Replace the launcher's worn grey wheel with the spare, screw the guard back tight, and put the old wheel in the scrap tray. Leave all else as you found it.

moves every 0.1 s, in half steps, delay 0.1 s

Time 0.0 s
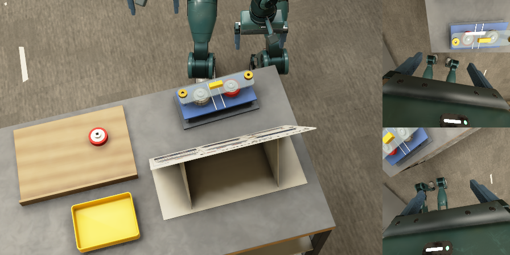C562 R457825510500600500400500499110e412761570 L529836486500600500400500499110e594795522

hold
B500499501
B501496503
B502491506
B503487510
B503483513
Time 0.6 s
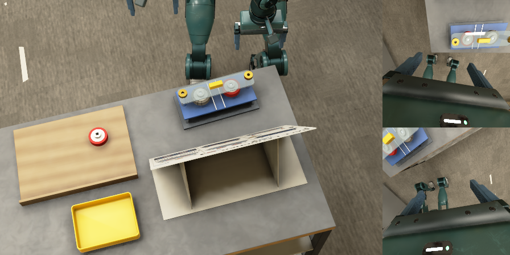C562 R456825509500600500400500498110e411761569 L529836486500600500400500498110e593795522

B504479516
B505475518
B506473520
B507470523
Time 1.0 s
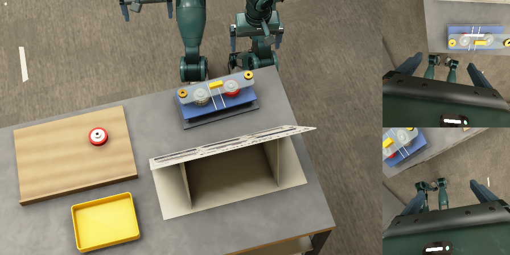C562 R452825504500600500400500494110e404761562 L526836484500600500400500494110e588795523

B508467525
B508465526
B508463528
B508463529
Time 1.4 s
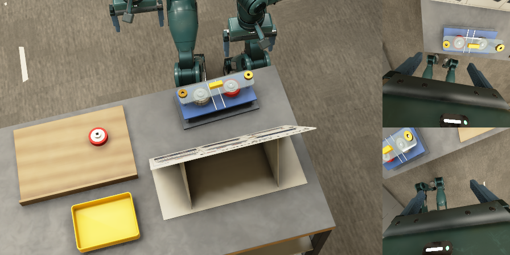C562 R446825496500600500401500487110e394761550 L521836481500600500401500486110e580795525

B509462529
B509462529
B509462528
B508463528
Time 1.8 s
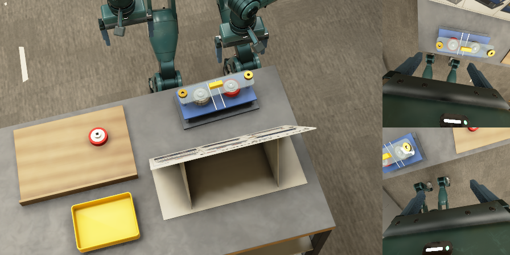C562 R439825486500600500402500478110e383761535 L515836478500600500402500478110e571795526

B508464527
B507466526
B507468524
B507470523
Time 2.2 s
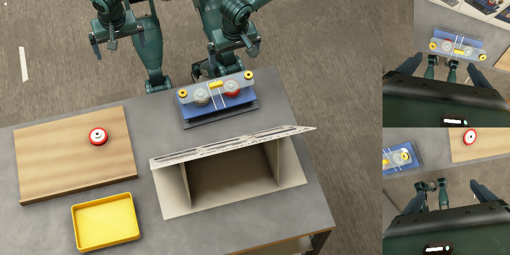C562 R434825477500600500404500471110e374761520 L511836474500600500404500471110e562795527

B506474520
B505477517
B504481515
B503485512
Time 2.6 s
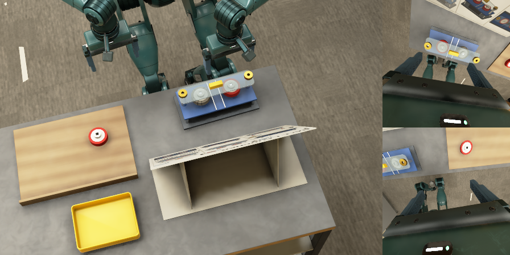C562 R431825468500600500407500464110e368761509 L507836471500600500407500464110e555795527

B502489509
B501493505
hold
hold
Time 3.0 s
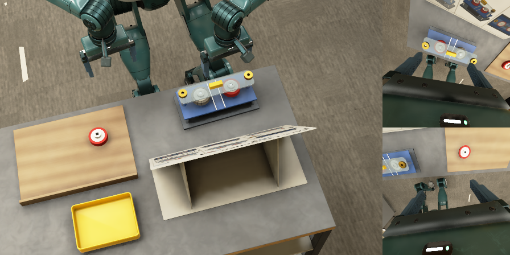C562 R429825464500600500408500462110e366761503 L506836469500600500408500462110e552795527

hold
hold
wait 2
R498500500500502500500
R492498497500508498500
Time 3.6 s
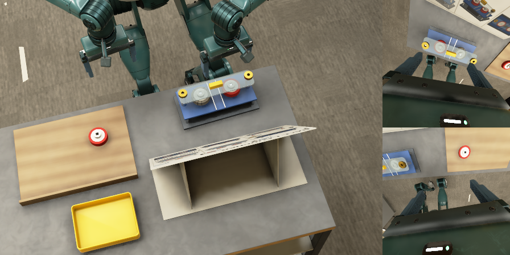C562 R429825464500600500408500462110e366761503 L506836469500600500408500462110e552795527

R482496496500516496500
R475494493501522494500
R467494492501530492500
R461496491501538492500
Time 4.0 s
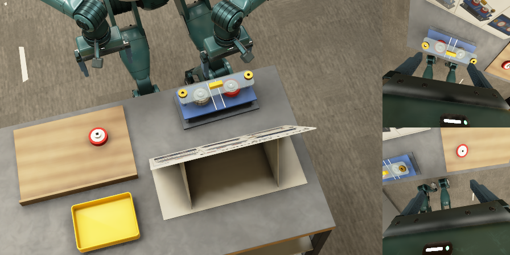C562 R427825464502600500405502469110e362763505 L506836469500600500408500462110e552795527

R455498492503546488500
R452500494506550487500
R450504498508556483500
R452510500510560481500
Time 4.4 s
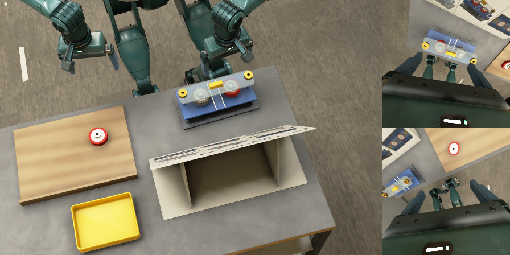C562 R418824462510599500401510499110e353768510 L506836469500600500408500462110e552795527

R455516503517562480500
R463522504521562478500e449572518
R473530507525562477500e452584512
R487536510531560476500e461590505
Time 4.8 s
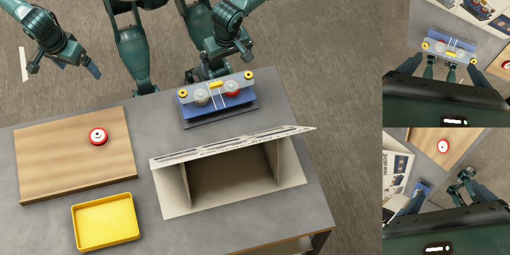C562 R407827462528596503416523549110e341781515 L506836469500600500408500462110e552795527

R504540513537556476500e470596496
R522542515541552477500e481600488
R538542517545546479500e493598477
R550536516546538486500
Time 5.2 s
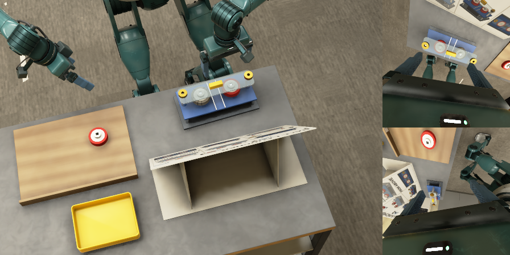C562 R408835465548587511449517584110e334802515 L506836469500600500408500462110e552795527

R553530511537528492500e517584458
R548528504528518499500e525562457
R546520500520510504500e530546455
R549518496515504508500e539536446
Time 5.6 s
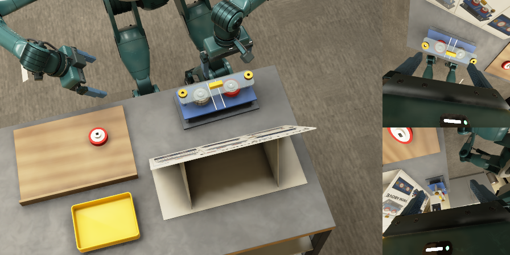C562 R418842467557579523469494595110e337820507 L506836469500600500408500462110e552795527

R553514496511502511500e543528445
R557510499508502515500e549522444
R556506501506502517500e551506444
R556502501504500519500e555498444
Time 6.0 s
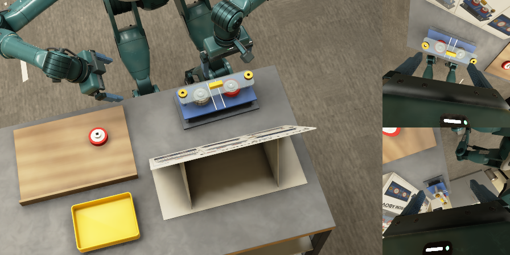C562 R430846467551581529473483595110e347827495 L506836469500600500408500462110e552794527

R554498503499500522500e559490445
R550496502495502524500e556476451
R546494500491502525500e552468456
R541490497489504525500e553462460
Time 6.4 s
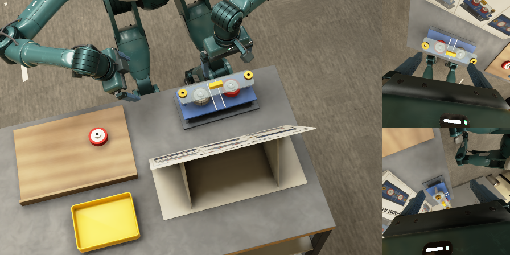C562 R440846467539587530476478595110e359824483 L506836469500600500408500462110e552794527

R534488498487504525500e551460466
R531488498485504524500e550456470
R525488495485506522500e545458477 Le500500500
R521486495485506520500e538460483
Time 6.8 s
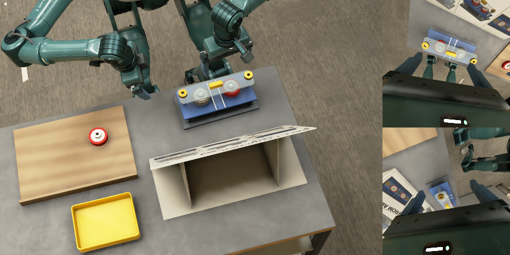C562 R449843467520596520483484597110e370816476 L506836469500600500408500462110e552795527

R515488494484506518500e538460487
R513488494484506516500e529462492
R511488493486506514500e527466493
R507490495489506511500e521470496
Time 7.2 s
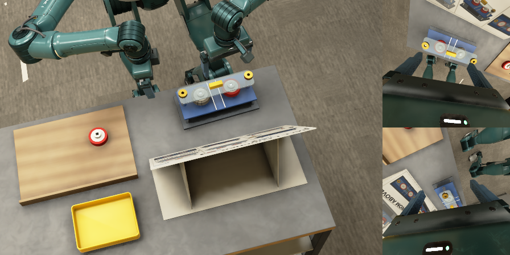C562 R453841465507599508489493599110e378807473 L506836469500600500408500462110e552795527

R505494495491504509500
R502494496493502505500
R502496498496502503500
hold
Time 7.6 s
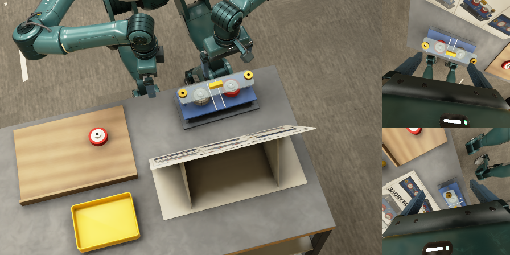C562 R454839464500600501493499600110e381803472 L506836469500600500408500462110e552795527

hold
hold
R506502499500522498460 L517512508500520500460
R512506499500548500460 L534526518500544500460
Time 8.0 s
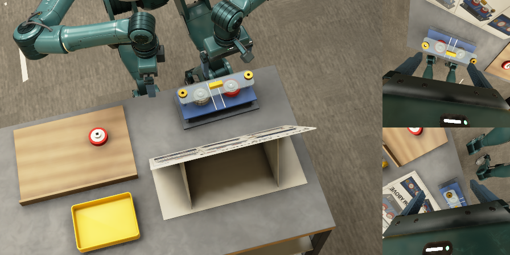C562 R454839464500600500493500600110e382802472 L506836469500600500408500462110e552795527

R518510500500572500460 L555540527500566500460
R524512499500592500460e514488498 L564550534500582500460
R526512499500602500460 L560554534500578500460
R526512501500604500463 L547552526500564500466
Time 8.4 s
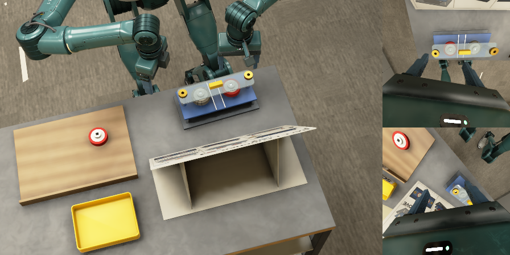C562 R457840464500600500533500594085e385801471 L514842474500600500400500497083e562800533

R526512499500606500500 L526544515500536500500
R526514499500606500500 L509532505
R526514499500604500500 L502520500500502498500
R524514499500606500500 L500512500
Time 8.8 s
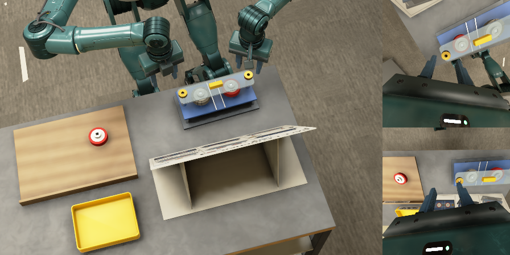C562 R463843464500600500593500536044e390800470 L522853478500600500406500535044e568806538

R526514499500608500500 L498508500
R526514499500606500500
R526514499500608500500e524488499
R524512501500606500500
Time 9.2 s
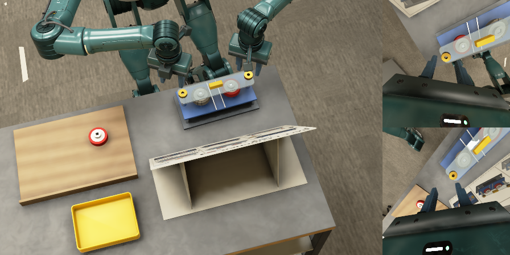C562 R469846464500600501591501459043e395799470 L522855478500600500406500535044e568807538

R522514501500598500500
R518520500500582500500
R512526499500550500500
R506530501
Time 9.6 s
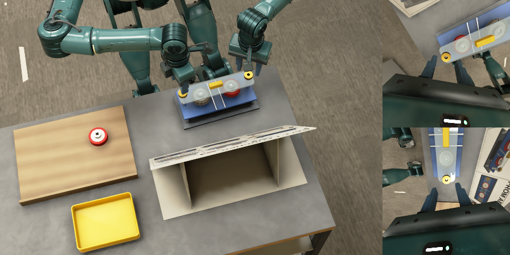C562 R474850464500600501542501409043e399798469 L522855478500600500406501535044e568807538

R502524500 L500500500
R500516500
R500508500
R500504500
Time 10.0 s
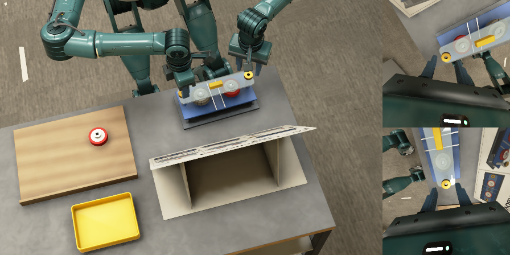C562 R475854464500600501535501406043e400800469 L522855478500600500406500535044e568807538

hold
hold
R500518500 L500518500
R500536502 L500534500
